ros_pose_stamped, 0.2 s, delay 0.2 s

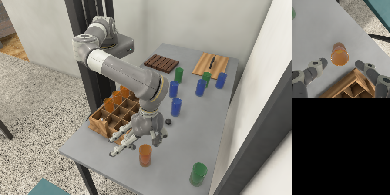R 690 -356 132, -5 -5 -100, -60 -80 7, 66, tips 0 -45 175, 30 124 157, 0 44 178, -30 125 157. Base. Camera 968 -676 741, -49 57 -66, 76 65 0
pose: {position: {x: 0.6896, y: -0.3563, z: 0.1316}, orientation: {x: 0.948, y: -0.317, z: -0.014, w: 0.031}}
gripper: {position: 0.0660}
thumb: {thumb_x: 0.0000, thumb_y: -0.0453, thumb_z: 0.1755}
index: {index_x: 0.0303, index_y: 0.1244, index_z: 0.1571}
middle: {middle_x: 0.0000, middle_y: 0.0440, middle_z: 0.1784}
ring: {ring_x: -0.0303, ring_y: 0.1250, ring_z: 0.1566}
base: {forward: 0.0000, left: 0.0000, turn_left: 0.000}

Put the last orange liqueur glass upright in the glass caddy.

pose: {position: {x: 0.6897, y: -0.3565, z: 0.1172}, orientation: {x: 0.948, y: -0.318, z: -0.010, w: 0.033}}
gripper: {position: 0.0662}
thumb: {thumb_x: 0.0000, thumb_y: -0.0465, thumb_z: 0.1755}
index: {index_x: 0.0303, index_y: 0.1239, index_z: 0.1578}
middle: {middle_x: 0.0000, middle_y: 0.0439, middle_z: 0.1785}
ring: {ring_x: -0.0303, ring_y: 0.1249, ring_z: 0.1567}
base: {forward: -0.0001, left: 0.0000, turn_left: 0.000}
